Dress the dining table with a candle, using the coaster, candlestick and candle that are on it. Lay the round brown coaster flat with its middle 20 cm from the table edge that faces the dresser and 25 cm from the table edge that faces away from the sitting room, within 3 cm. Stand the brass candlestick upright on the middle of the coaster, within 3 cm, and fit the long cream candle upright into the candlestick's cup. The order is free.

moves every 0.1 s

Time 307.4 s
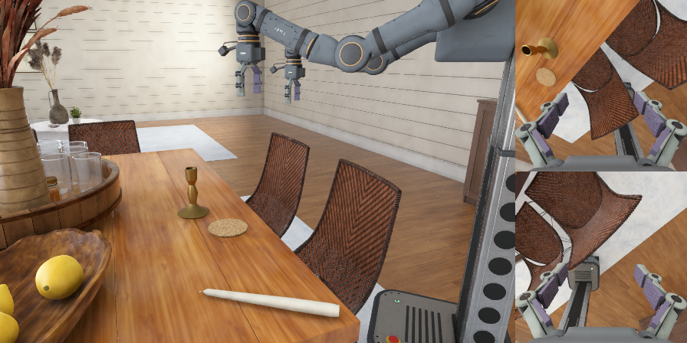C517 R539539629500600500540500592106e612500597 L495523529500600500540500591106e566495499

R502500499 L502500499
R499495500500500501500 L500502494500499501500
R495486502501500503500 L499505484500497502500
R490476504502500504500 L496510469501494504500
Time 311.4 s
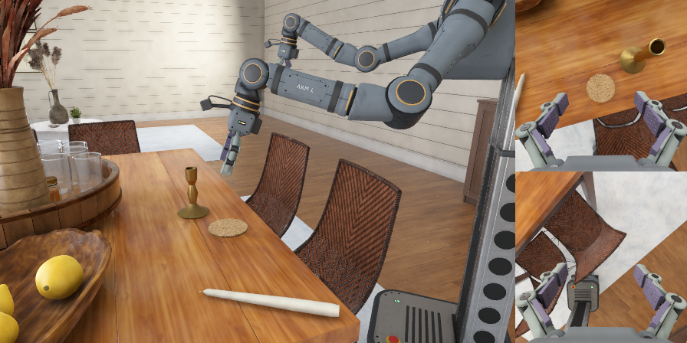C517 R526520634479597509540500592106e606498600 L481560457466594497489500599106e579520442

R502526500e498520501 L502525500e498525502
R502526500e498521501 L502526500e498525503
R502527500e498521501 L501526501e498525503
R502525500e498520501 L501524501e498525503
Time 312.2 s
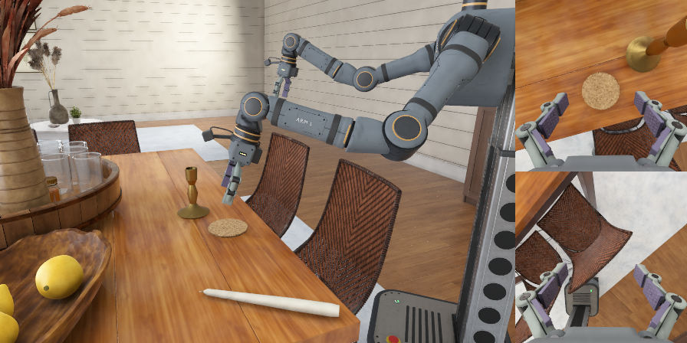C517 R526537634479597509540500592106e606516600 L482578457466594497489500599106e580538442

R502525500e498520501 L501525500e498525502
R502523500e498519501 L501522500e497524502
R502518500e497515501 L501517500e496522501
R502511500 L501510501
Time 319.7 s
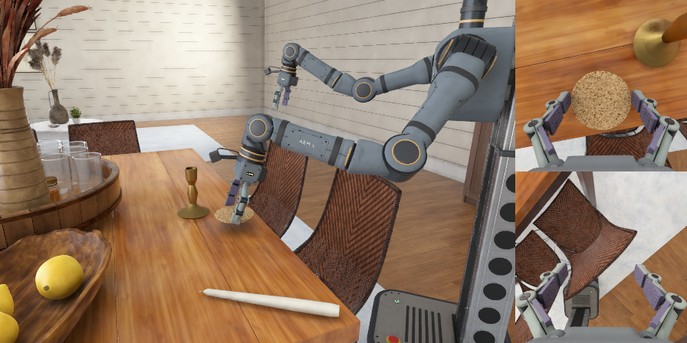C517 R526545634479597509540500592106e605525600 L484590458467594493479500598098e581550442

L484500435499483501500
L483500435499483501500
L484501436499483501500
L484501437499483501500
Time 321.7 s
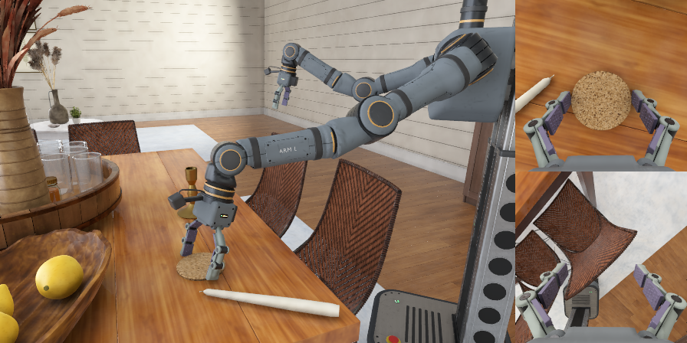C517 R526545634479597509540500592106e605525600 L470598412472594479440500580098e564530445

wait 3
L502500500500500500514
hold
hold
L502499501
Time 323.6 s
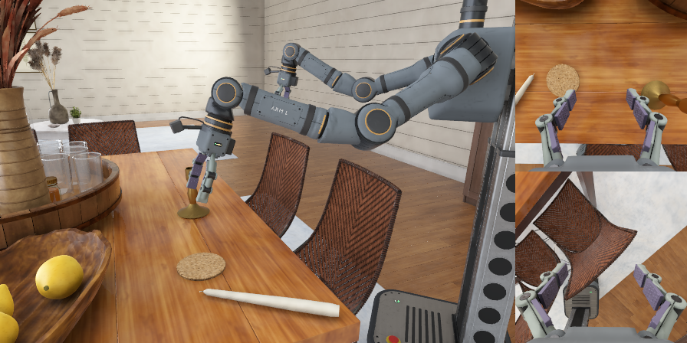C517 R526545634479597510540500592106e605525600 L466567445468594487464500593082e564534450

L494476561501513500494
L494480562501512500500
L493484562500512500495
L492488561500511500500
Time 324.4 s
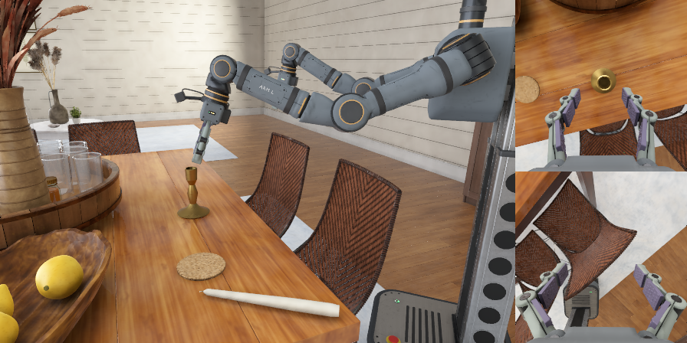C517 R526545634479597509540500592106e605526600 L462557482466594495488501599072e558530472

L501499505501501500503
L502501500500500500503
L502501500500500500503
L502501500500500500497
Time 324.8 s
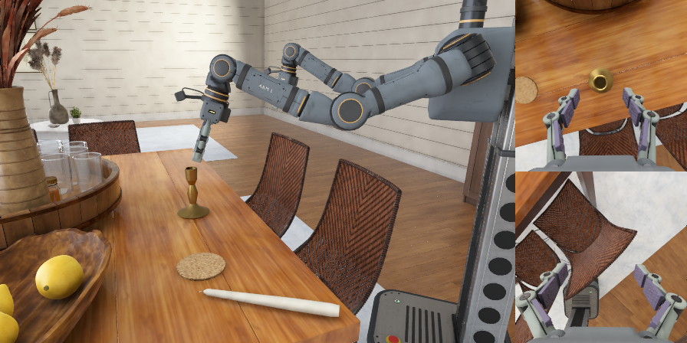C517 R526545634479597509540500592106e606526600 L462557483466594496489500599075e558529473

hold
hold
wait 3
L502500499
hold
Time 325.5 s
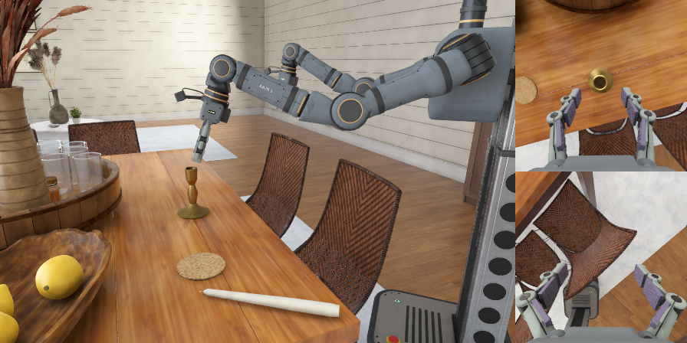C517 R526545634479597509540500592106e606526600 L462557483466594496489500599070e558529473

hold
hold
L499508499500500501496
L497517498500500501490
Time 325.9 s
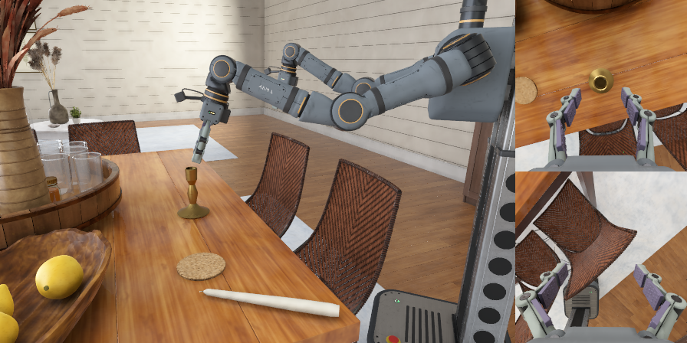C517 R526545634479597509540500592106e605526600 L461558483466594496489500599069e558529473

L494526498
L492529498500500500488
L491526499
L493521498
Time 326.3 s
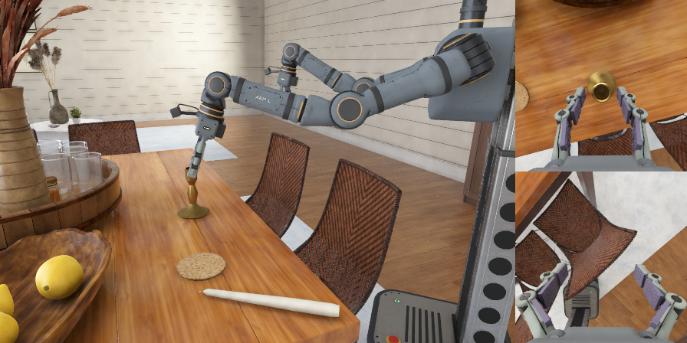C517 R526545634479597510540500592106e606526600 L458568482467594496489500599056e558528473

L496513499
hold
hold
L502499500500500501462
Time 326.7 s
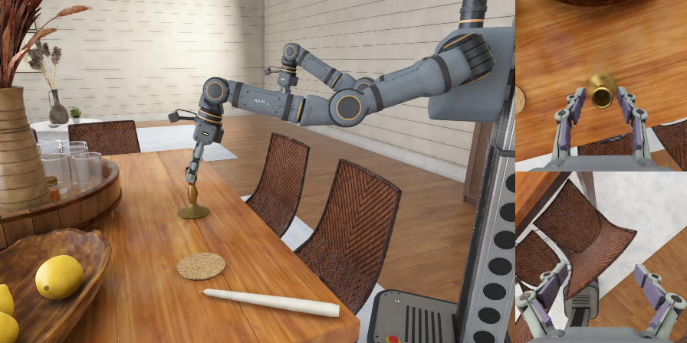C517 R526545634479597509540500592106e606526600 L457570482466594496489500599056e557527474

hold
L502500500
hold
hold
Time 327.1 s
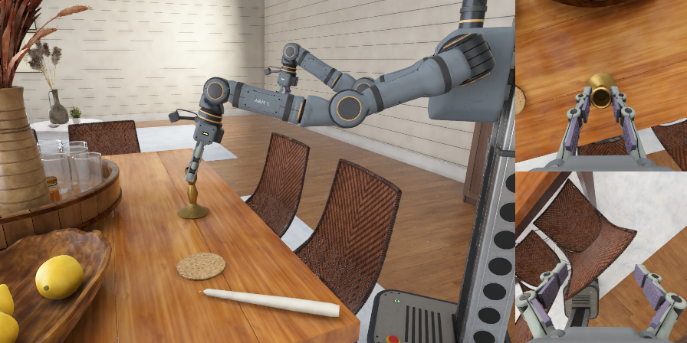C517 R526545634479597509540500592106e606526600 L457570482466594496489500599030e557528474

hold
hold
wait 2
L502497500
L502493500
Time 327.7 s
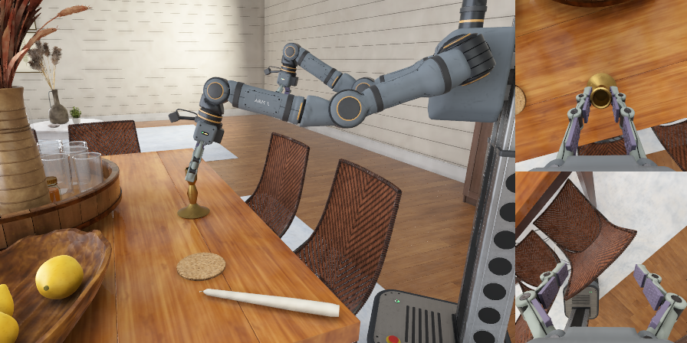C517 R526545634479597509540500592106e606526600 L457570482466594496489500599030e557528474

L502485500
L502477500
L503475501
L503478501
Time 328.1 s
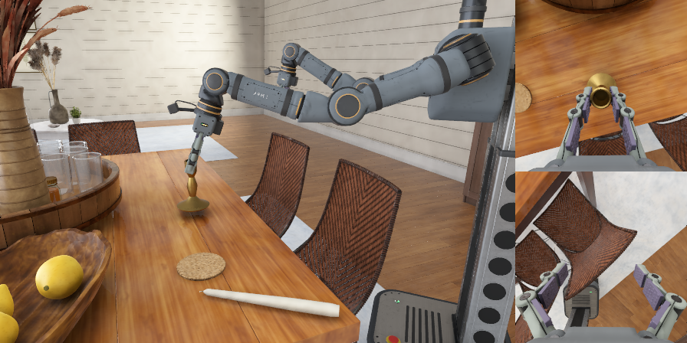C517 R526545634479597510540500592106e605526600 L457563482466594496489500599030e557526474

L502485501
hold
hold
hold
hold
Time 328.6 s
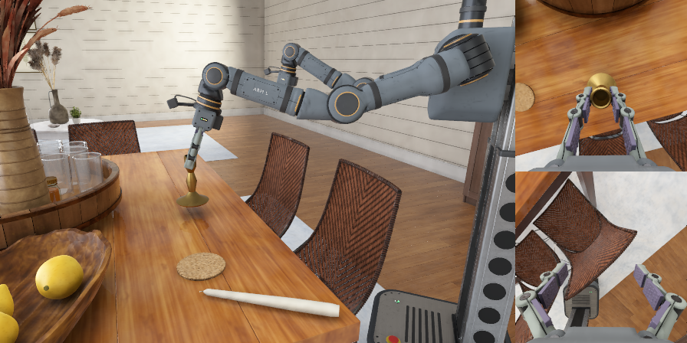C517 R526545634479597510540500592106e606526600 L457561482466594496489500599030e556525474

hold
L503498501
hold
L503498501
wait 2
L506498490500501500500
L509498479500502500500
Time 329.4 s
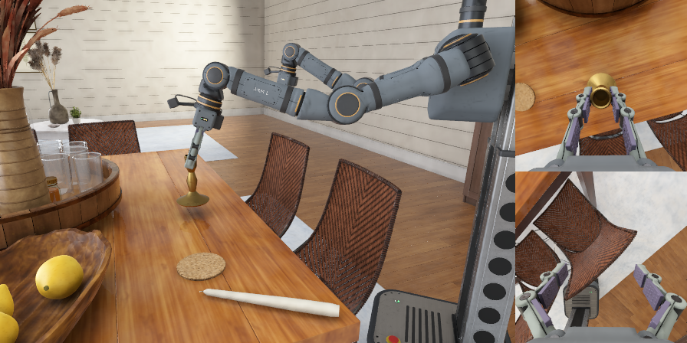C517 R526545634479597509540500592106e606526600 L457561480466594496490500599030e556525474

L513499461500504500500
L516500449500506500500
L517500439500506500500
L516499435499507500500
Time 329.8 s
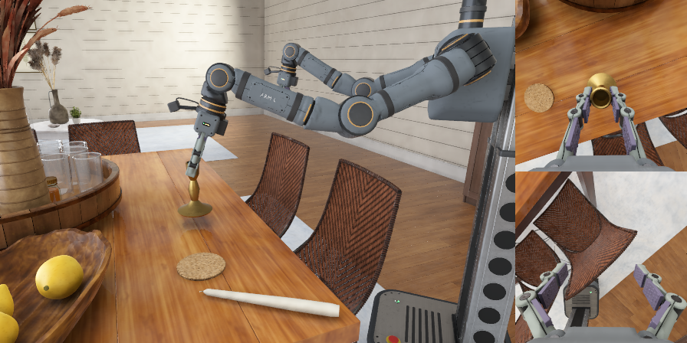C517 R526545634479597509540500592106e606526600 L462561463466594499496499600030e559531461

L516499434499507500500
L518499434499507500500
L518499435499507500500
L518499435499507500500
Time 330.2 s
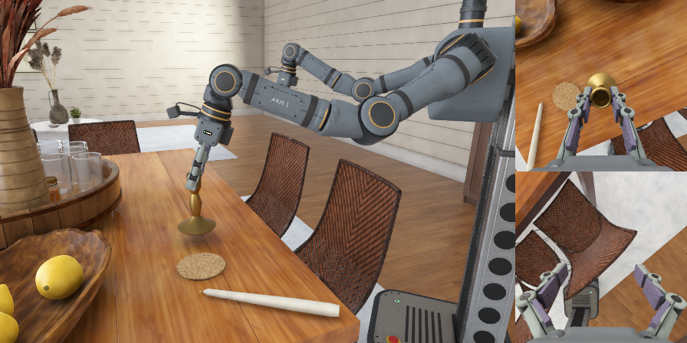C517 R526545634479597509540500592106e606526600 L466561439466594502505500600030e564530444

L518500436499507500500
L518502437499506500500
L516506444499505500500
L514512454499504500500
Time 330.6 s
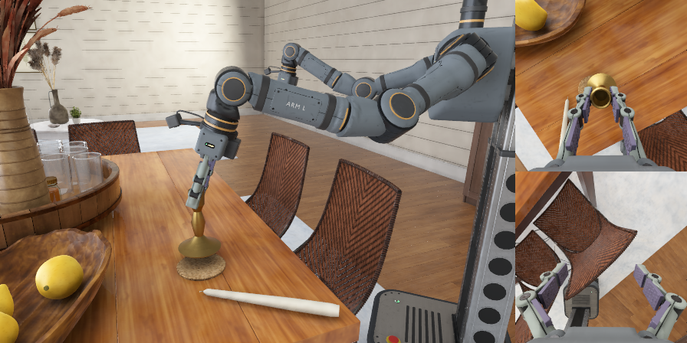C517 R526545634479597509540500592106e606526600 L471563418466594505513500599030e569526433

L510516471499503500500
L507517485
L504512496
hold
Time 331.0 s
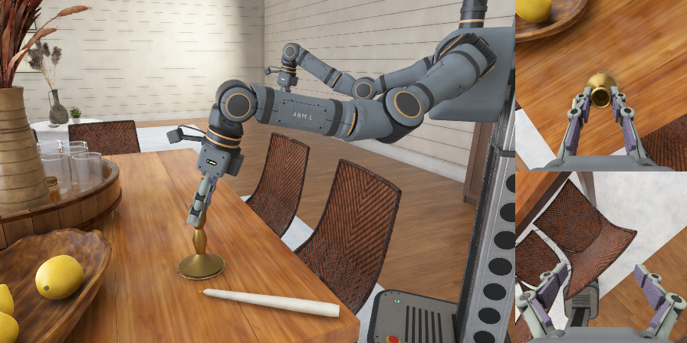C517 R526545634479597509540500592106e606525600 L472568412466594505515500599030e570525430

hold
hold
hold
L502499501499500500500
hold
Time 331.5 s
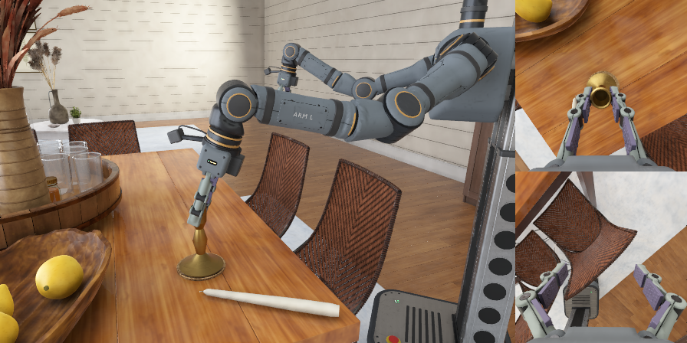C517 R526545634479597510540500592106e605525600 L472568412466594504515501599030e570525430

hold
hold
L502501500500500500515
hold
hold
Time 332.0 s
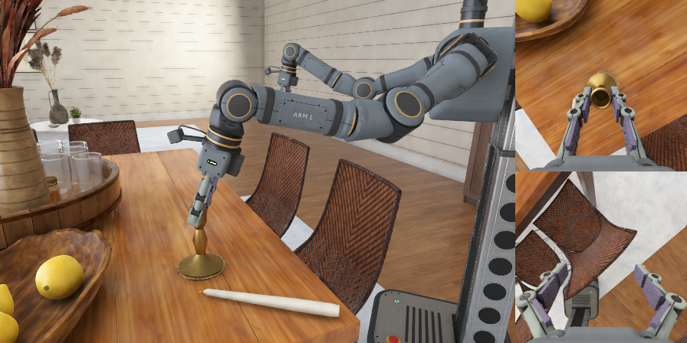C517 R526545634479597510540500592106e606525600 L472568412466594505515501599035e570525430

L502500501
hold
hold
L502499501500500500505
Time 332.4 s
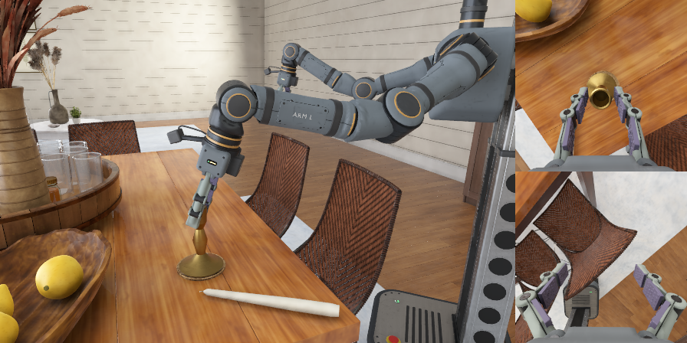C517 R526545634479597510540500592106e606525600 L472568412466594504515501599047e570525431

L504494501501500500500
L507485502501500500507
L517477497500501498500
L528474490499501495500
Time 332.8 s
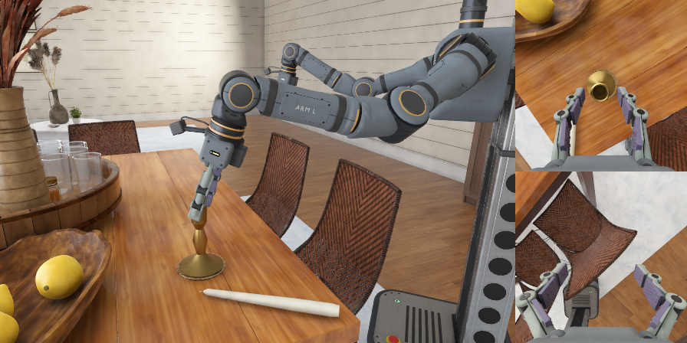C517 R526545634479597509540500592106e605525600 L475563412467594505515500599057e572525428

L540486479498502490500
L547504470498502486500
L551521465498503483500
L551528463498503482496
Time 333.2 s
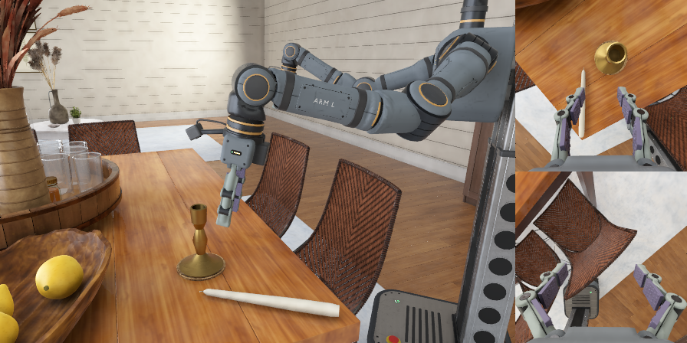C517 R526545634479597509540500592106e606525600 L490564401483598502518501598057e577522421

L551530462497503482500
L551529462497503482495
L550528463497503482500
L549527465497503483500
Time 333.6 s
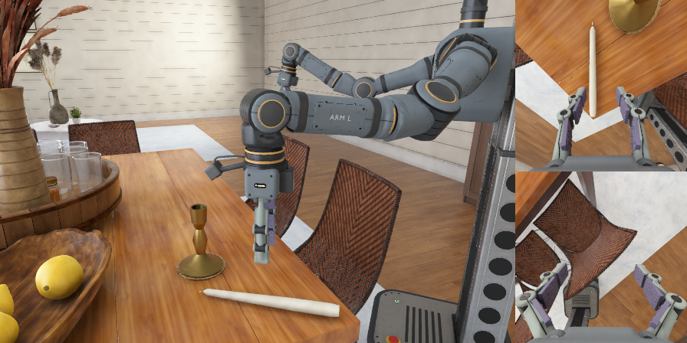C517 R526545634479597509540500592106e605525600 L506574387504600499522500598052e580521418

L541523472497503485500
L533518479497502489500
L521511488498501493500
hold
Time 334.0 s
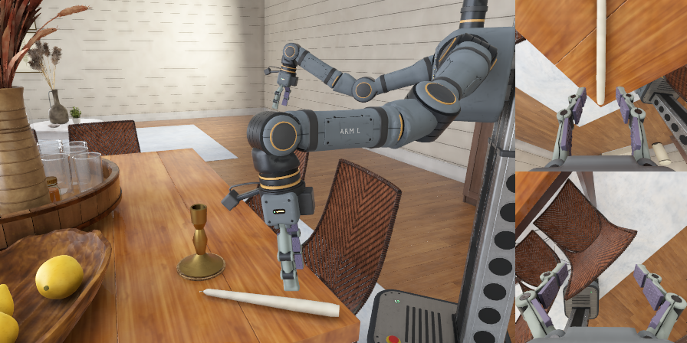C517 R526545634479597509540500592106e606525600 L516580380516599496524500597052e580522418

hold
hold
hold
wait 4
L504509501500501500497
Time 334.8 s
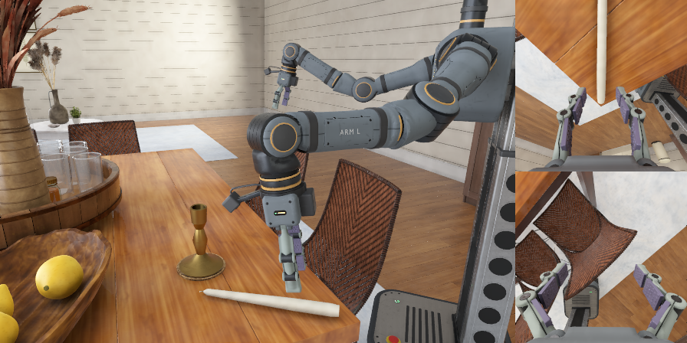C517 R526545634479597510540500592106e605525600 L516581380517599496524500597052e580522418

L506518501500501500494
L509527500500502500500
L509530499500502500494
L509529499500502500500
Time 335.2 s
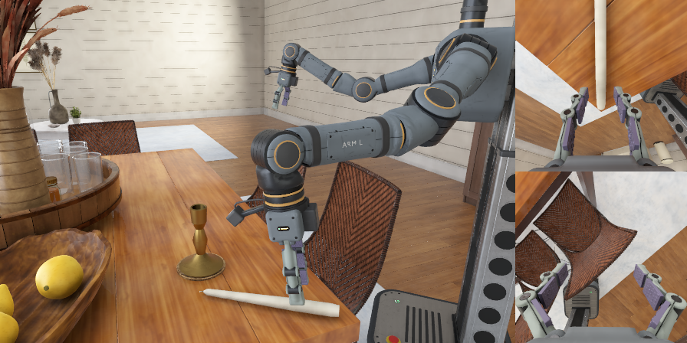C517 R526545634479597509540500592106e605525600 L518588379517598496526500597044e581524418

L507525499
L505515500
hold
hold
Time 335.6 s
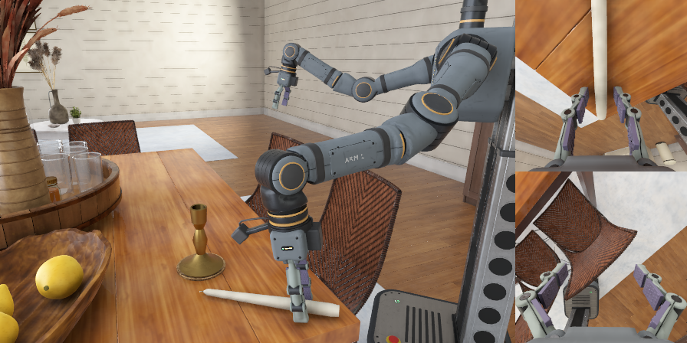C517 R526545634479597509540500592106e606525600 L519595379517598496527500596044e581526419

L502500501500501500466
hold
hold
hold
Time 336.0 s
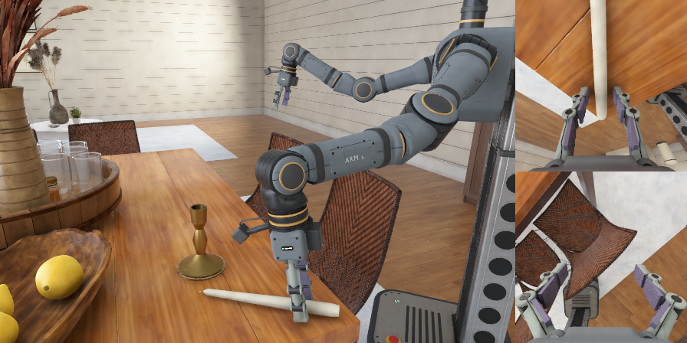C517 R526545634479597510540500592106e605525600 L520595379517598495527500596037e581526420

hold
hold
hold
hold
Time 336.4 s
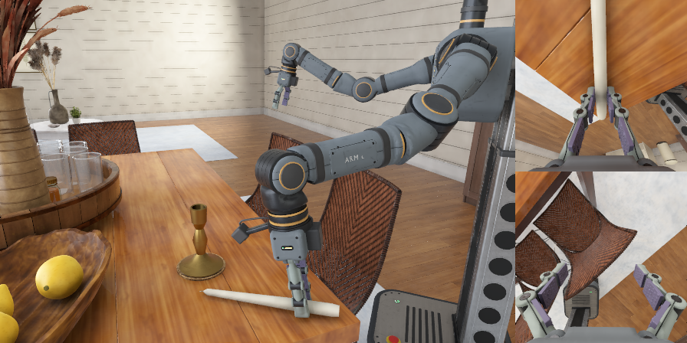C517 R526545634479597510540500592106e605525600 L520595379517598495527500596018e581526420

L502500501
L502496501
L502491501
L501482500
L502476500
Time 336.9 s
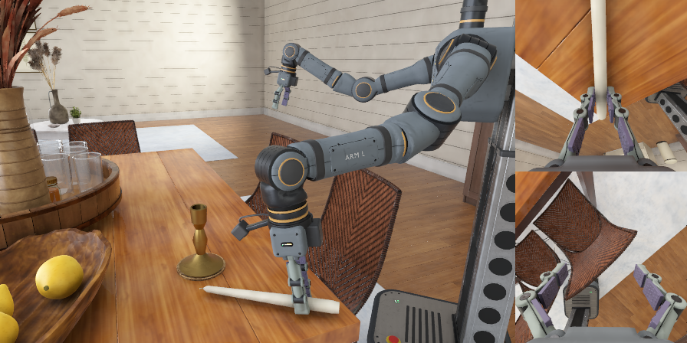C517 R526545634479597510540500592106e605525600 L519592379517598495528500596018e582526418

L502474501
L503478501
L503486501
hold
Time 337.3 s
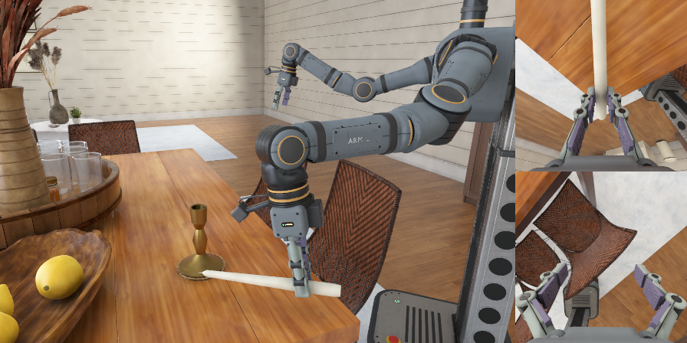C517 R526545634479597509540500592106e605525600 L519584379517598495527500596018e584522415

hold
hold
L498495504498498503500
L493488507496495506500
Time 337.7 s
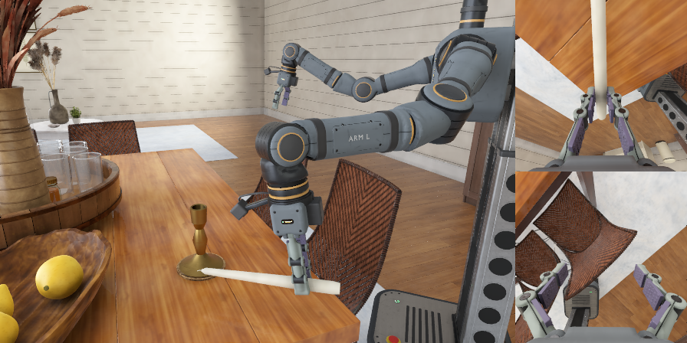C517 R526545634479597510540500592106e605525600 L519583379516599494526501597018e584522415

L486479511494492509500
L480473515493489512500
L476468519492488514500
L474466522491487515500
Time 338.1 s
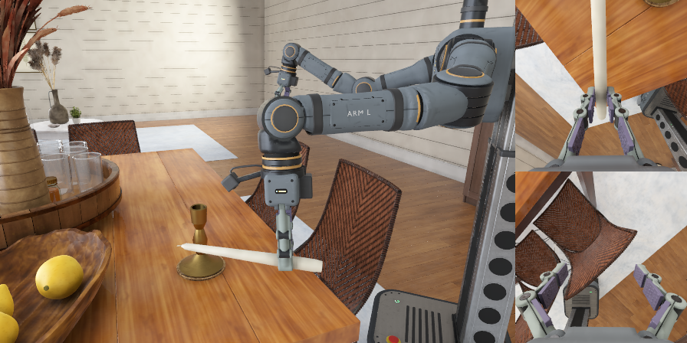C517 R526545634479597510540500592106e605525600 L511574384503599486513513598018e589514409

L474464523491487516500e504454490
Re499496500 L474464523491486516500e500455496
L475465522491486516500e497458499
L476468521490486516500
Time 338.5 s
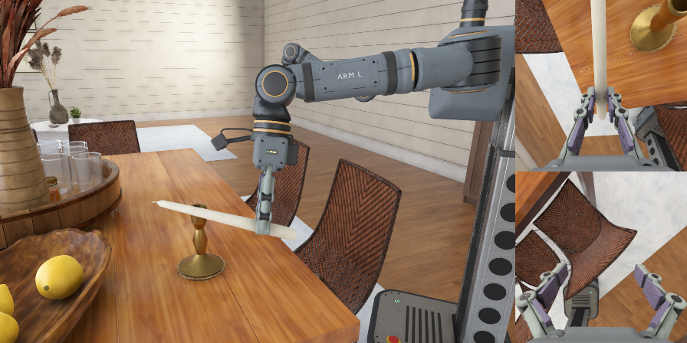C517 R526546634479597510540500592106e606525600 L502562392488596474493525596018e590500407

L477470520490487516500
L479475518490487516500
L481479517490487515500
L482482515490487515500
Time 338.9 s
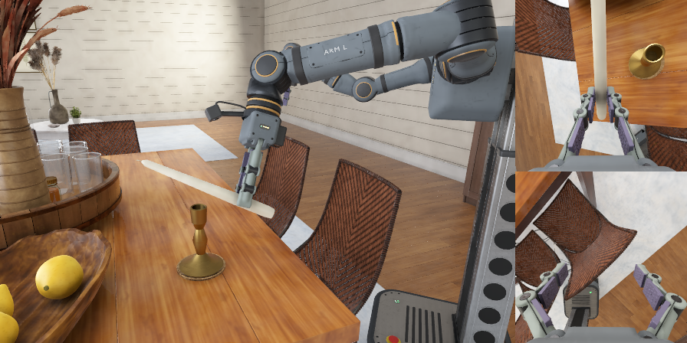C517 R526545634479597510540500592106e606525600 L494554398476588459472534590018e587486410

L483485514490487515500
L484487514491487516500
L485489513491487516500
L485490513490487516500
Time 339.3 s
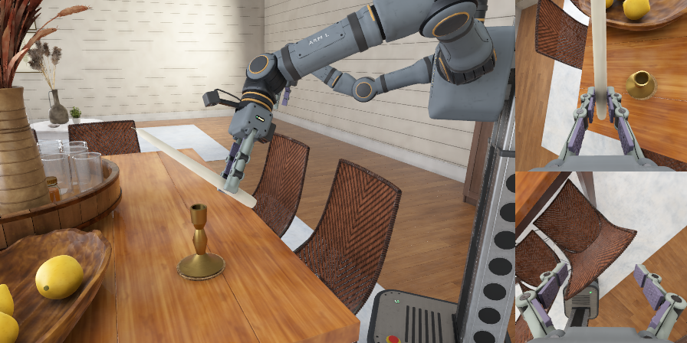C517 R526545634479597510540500592106e606525600 L488549403469577445451536579018e580475418

L486490512490487515500
L487491512490486515500
L487492511490486516500
L487493510490487516500
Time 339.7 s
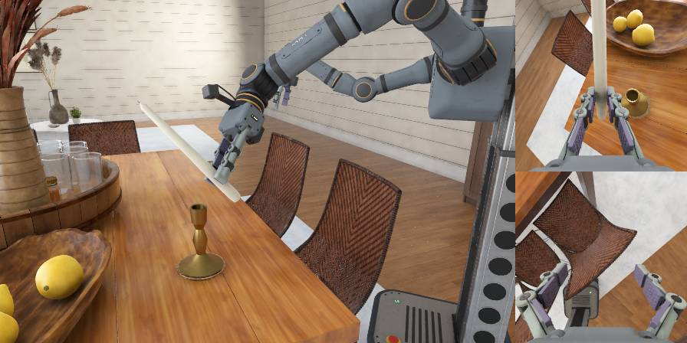C517 R526545634479597510540500592106e606525600 L482547407466564431432534565018e571469431

L487494510490487516500
L488495511490487515500
L488495511490487515500
L489496512489487515500
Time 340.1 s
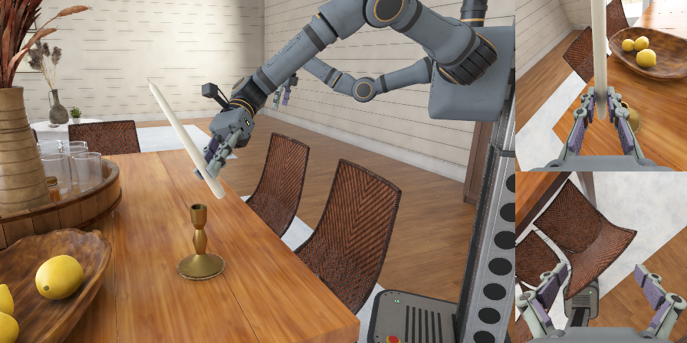C517 R526545634479597510540500592106e606525600 L477545410468549419417527549018e563469446

L490498510490487515500
L493499508492489513500
L497500505495494508500
hold
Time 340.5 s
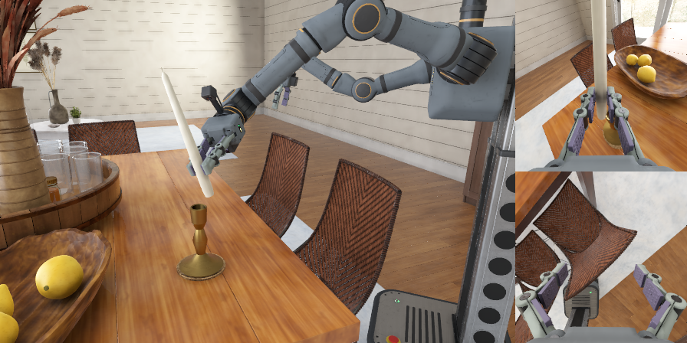C517 R526545634479597510540500592106e606525599 L475545413472537411409519537018e557475458

hold
hold
hold
L501500500499502502500
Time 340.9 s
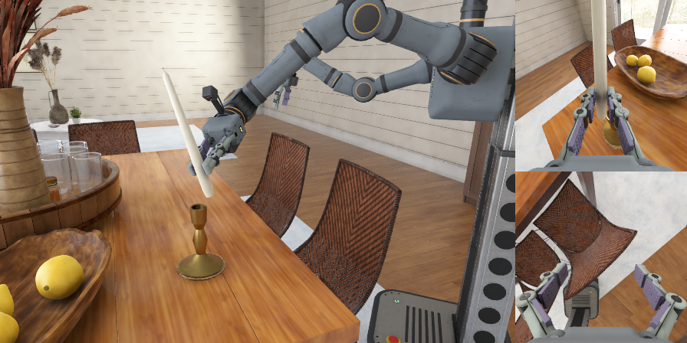C517 R526545634479597510540500592106e606525599 L475545413471537411409519537018e556476458

L501501500499506503500
L502502500499510506500
L502502500498514507500
L502503501498517509500
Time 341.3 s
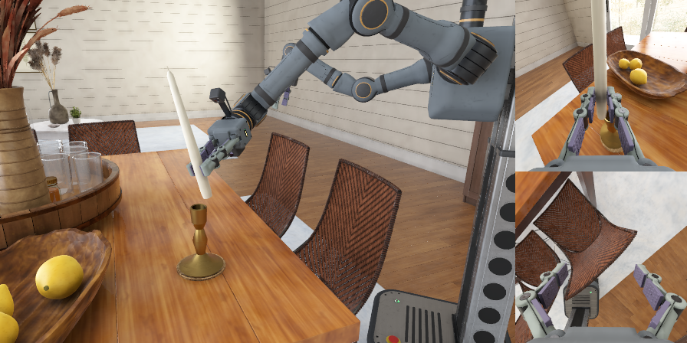C517 R526545634479597509540500592106e606525600 L475545413458533415413514548018e558473453

L501504501498519510500
L501505502498520510500
L500505502498519510500
L500504502498518510500
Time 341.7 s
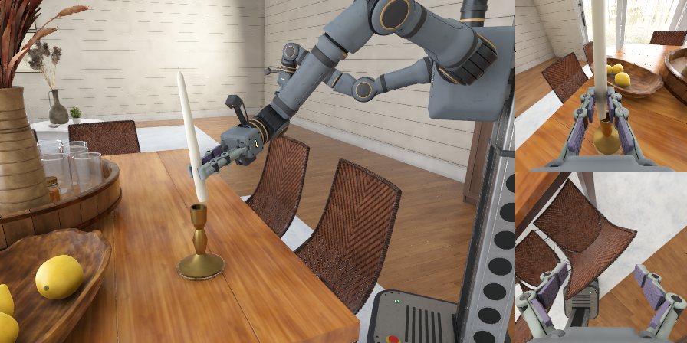C517 R526545634479597509540500592106e606525600 L474547413437525427425505566018e563473441

L500503502498517509500
L501503502498514507500
L502502502499511506500
L502501501
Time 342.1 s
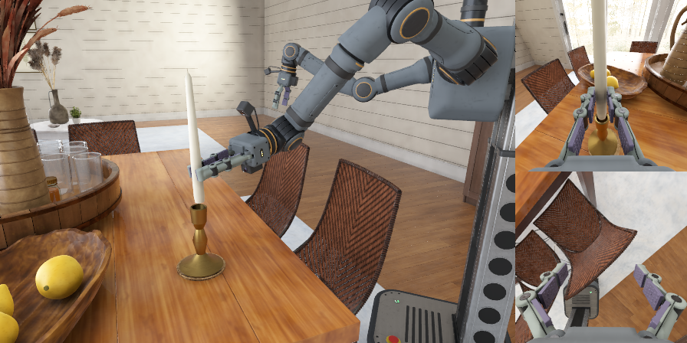C517 R526545634479597509540500592106e606525600 L474548414424518438437500577018e568477431

hold
hold
hold
L501500500
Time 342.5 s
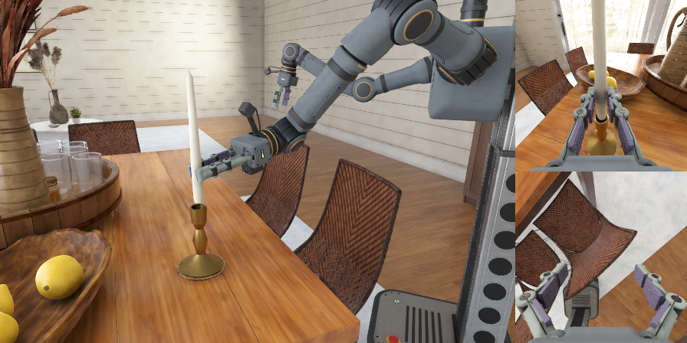C517 R526545634479597509540500592106e606525600 L474548414423518439438500578018e569478429

L500501499
L500503499
L500504500
L501505500
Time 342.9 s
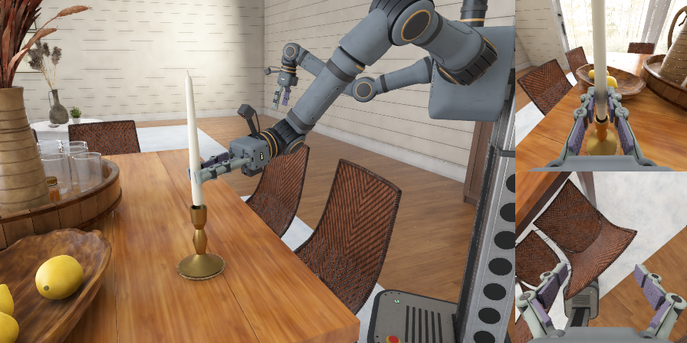C517 R526545634479597510540500592106e606525600 L474549414423518439438500578018e568478430

L501506500
L502506500
L502507500
L502507501
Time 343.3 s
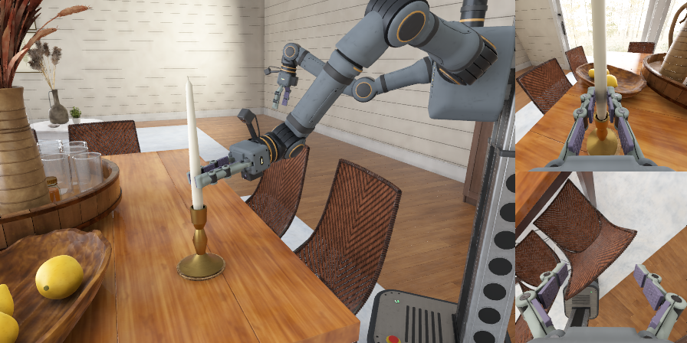C517 R526545634479597510540500592106e606525600 L474551413423517439438500578018e567479431

L501506501
L502506501
L502506501
L502507500
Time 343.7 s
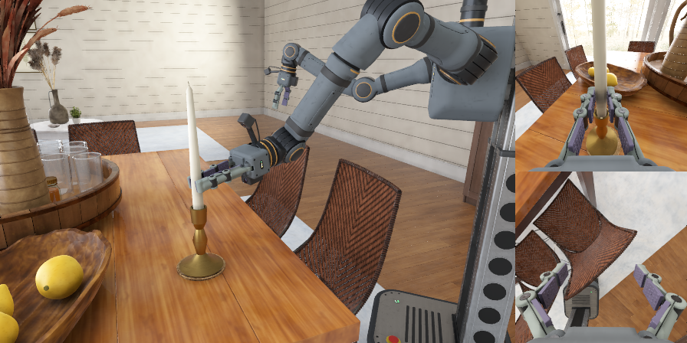C517 R526545634479597510540500592106e606525600 L474554414423517439438500578018e565479433

L502507500
L501507500
L501506501
L501506501
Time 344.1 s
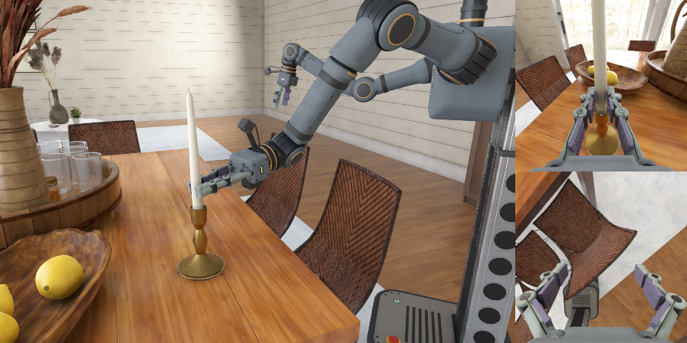C517 R526545634479597510540500592106e606525600 L474556413423517439438500578018e564481435

L502506501
L502506501
L502507501
L501500500500500500500
